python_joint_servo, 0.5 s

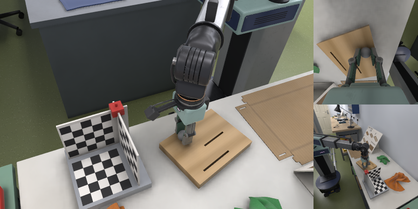R joints -47 90 127 144 0 -90 -132, 544 538 43, 0 0 -100, 0 -100 0, 27. Torso joints 583. Camera 799 894 615, -30 -61 -73, -91 41 3
arm.servo_j([-0.828, 1.567, 0.127, 0.144, 0.000, -1.569, -2.311])
arm.gripper.move(0.027)
torso.move(0.583)

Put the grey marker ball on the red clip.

arm.servo_j([-0.806, 1.654, 0.132, 0.148, 0.000, -1.657, -2.332])
arm.gripper.move(0.000)
